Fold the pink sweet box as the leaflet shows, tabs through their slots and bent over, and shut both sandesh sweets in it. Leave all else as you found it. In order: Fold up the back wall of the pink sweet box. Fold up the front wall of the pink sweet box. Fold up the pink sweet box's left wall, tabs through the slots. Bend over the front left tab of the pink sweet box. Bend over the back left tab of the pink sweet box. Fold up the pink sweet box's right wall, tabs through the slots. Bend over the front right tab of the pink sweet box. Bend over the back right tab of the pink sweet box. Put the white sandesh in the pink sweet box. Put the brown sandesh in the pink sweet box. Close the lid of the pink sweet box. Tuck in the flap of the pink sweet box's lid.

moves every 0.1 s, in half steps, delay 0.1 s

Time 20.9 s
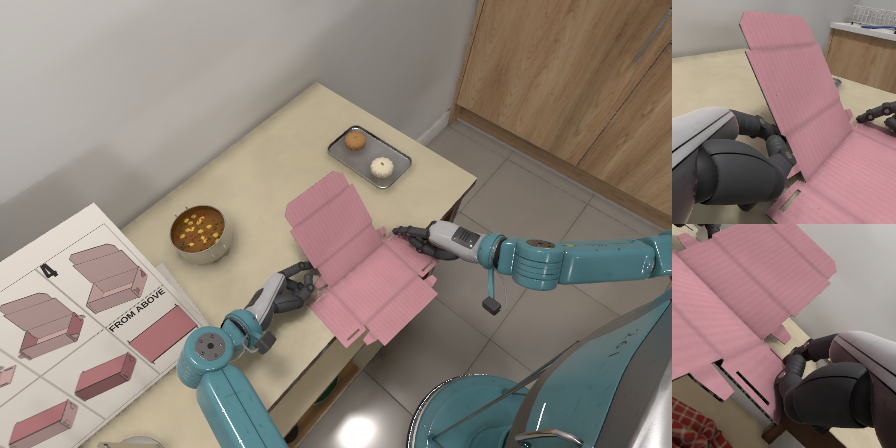C560 R536679337466590526430457557000t533581590i528612621m505540564e642653319 L482669309575565510513500401000t532422594i529390622m505460564e490640224

Rt500491509 L533472462500502498500
Rt500491510 L535482459500502498500
L535494459
Rt500491510 L535506457
Rt500491510 L533518462
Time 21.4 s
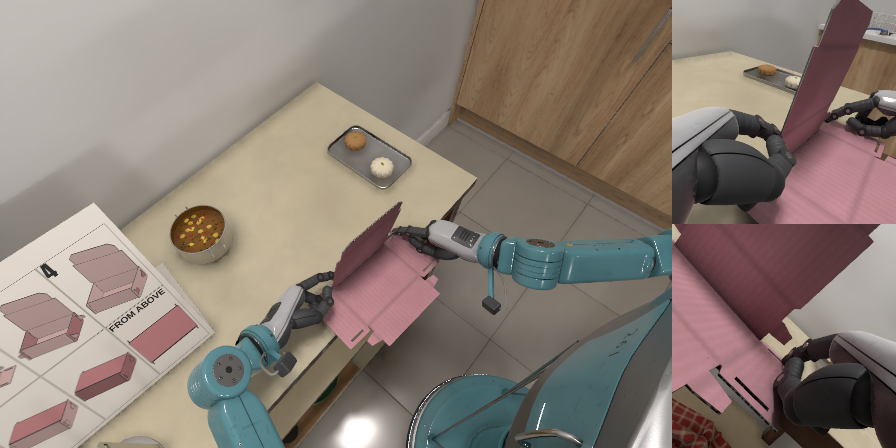C560 R536679337465590526430457556000t532580593i530611621m505540564e642653319 L492663300576565508511500401000t532422594i528389621m505460564e493644211

Rt501490510i498495501 L530526466
L522528474i501503501
Ri497495501 L517530481
Rt502490509 L511526487
Ri496494502 L506522494i500503501
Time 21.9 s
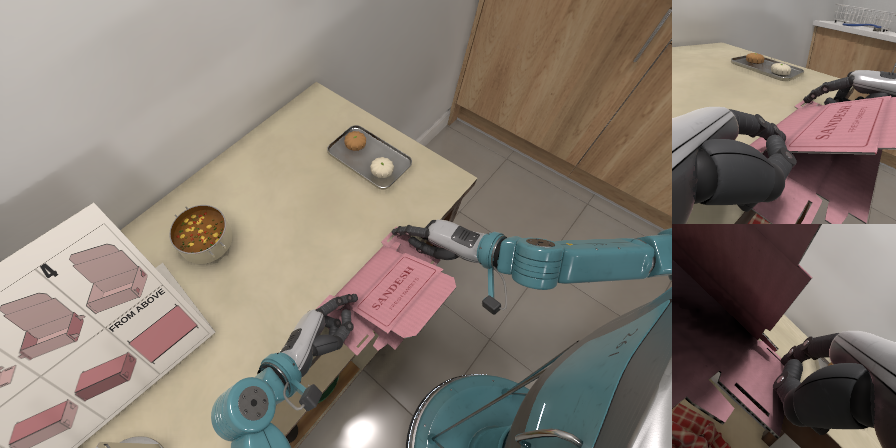C560 R535679338465590526429457556000t532579594i530610621m505540564e642653319 L499669291576565508511500401000t532422594i529389621m505460564e499647202

L502512498
R502524500t502490509 L500506500i499503501
hold
Ri496495503
Rt503490509
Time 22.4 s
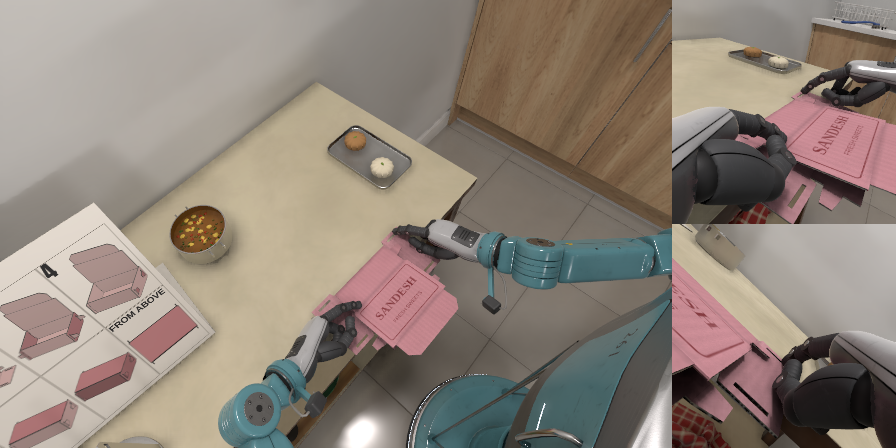C560 R535679338465590526429457556000t532579594i530610621m505540564e642653319 L500672290576565508511500401000t532422594i530391621m505460564e500648201

Ri496494503 Li499502500
Rt503489509i497495502
Ri497496501 Li499501500
hold
Li499500501
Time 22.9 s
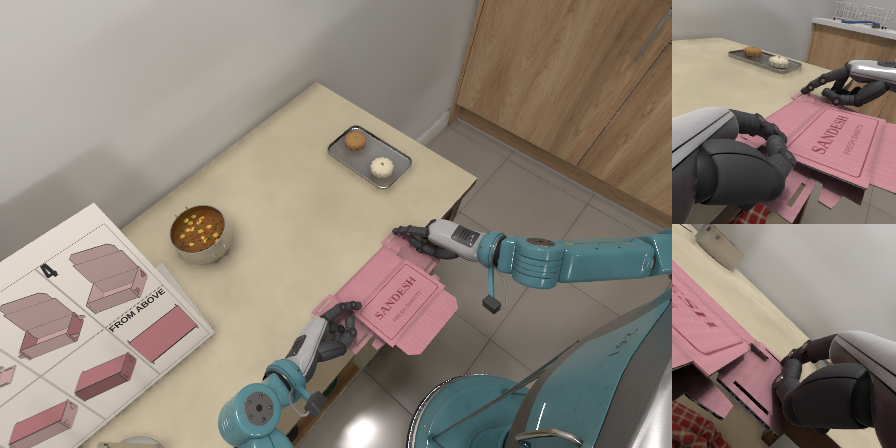C560 R535679338465590526429457556000t532578594i529609622m505540564e642653319 L500672290576565508510500401000t532422594i529392621m505460564e500648201

hold
Li498502501
Rt503489510i496496501 Li499501500
hold
hold
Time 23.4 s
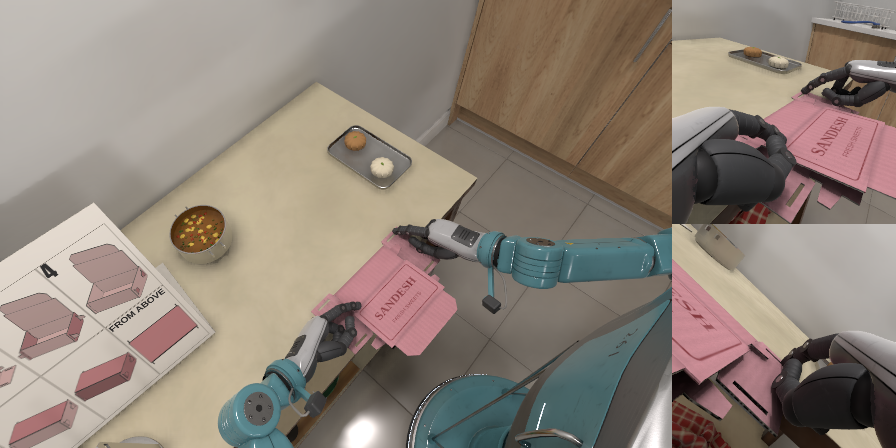C560 R535679338465590526430457556000t533578594i529609622m505540564e642653319 L500672290576565508510500401000t532422594i528391622m505460564e500648201

L498498502
L491482511
Ri499496502 L482464523
L472460534
L467468540i500499500
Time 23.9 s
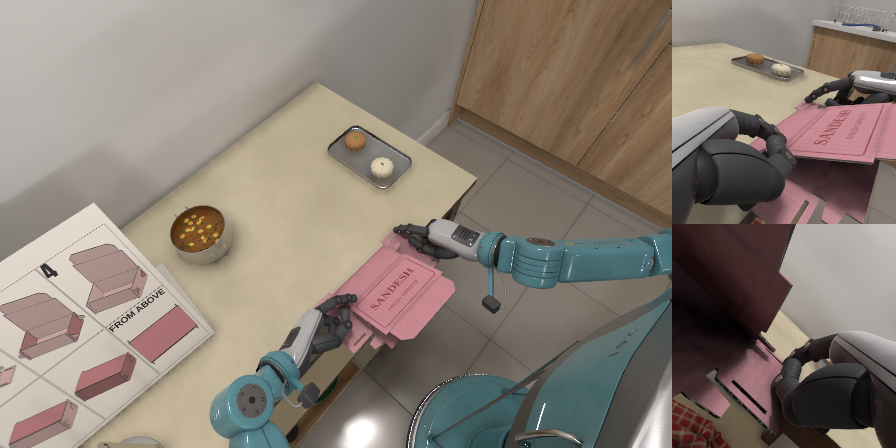C560 R536679338465590526430457557000t533578594i527610621m505540564e642653319 L498667293576565508510500401000t532422594i528391622m505460564e498647203

Rt502489511i499496501 L463480543i501499500
Ri500496501 L461492545
L463504543
Rt501489510 L470512536
L481510521
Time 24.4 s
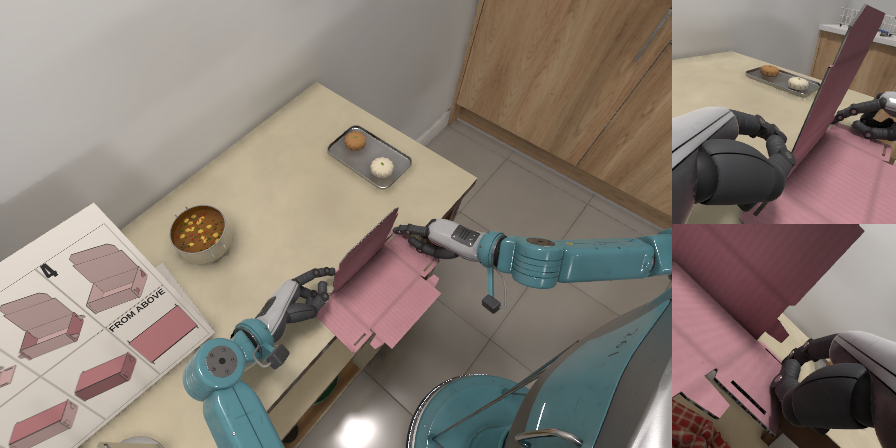C560 R535678338465590526430457557000t533578595i528609621m505540564e642653319 L488664304576564507510499401000t532422594i529390621m505460564e492642216

Ri500497501
Rt501490509 L498502502
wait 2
Rt501490508
L496504502
hold
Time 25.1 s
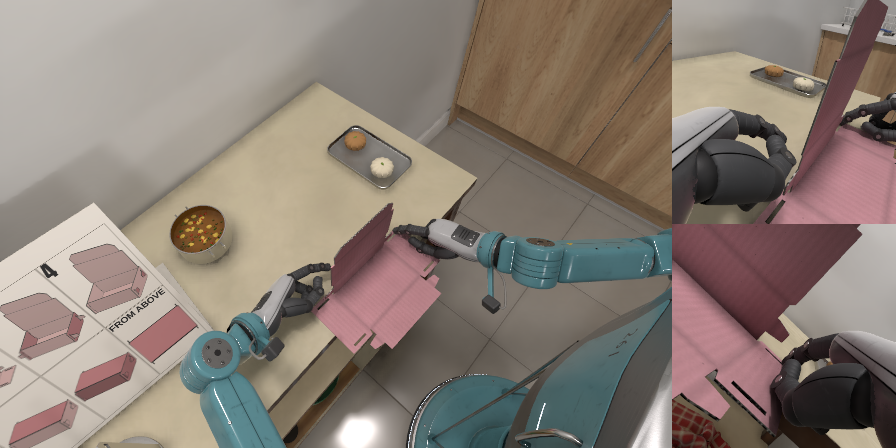C560 R535678338465590526430457557000t533578595i529610621m505540564e642653319 L487665306576565508510500401000t532422594i529390621m505460564e491641219

hold
Rt500490509
hold
Rt500491509
R500522500i500497502 L483496487502498504500
R496520504t501491509 L455486463509494511500
R493518509 L448484449513492517500
